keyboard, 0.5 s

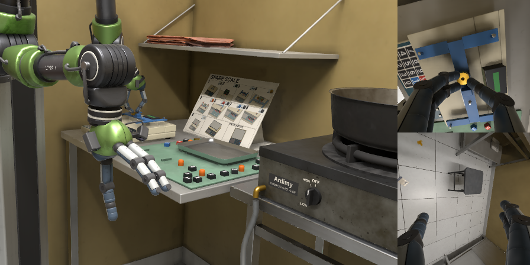R -99 275 691, 45 81 -38, 62 -58 -53, 126, tips 0 -75 146, 12 74 147, -12 74 147. L -266 314 1835, -2 100 0, 93 2 38, 10, tips 0 14 145, 12 -15 146, -12 -12 146. Base. Camera 423, 1 21 98, 100 -5 0

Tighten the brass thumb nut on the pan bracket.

L> r3 s2 e53 x10 thumb 0 -4 -1 index 0 3 0 middle 0 3 -1
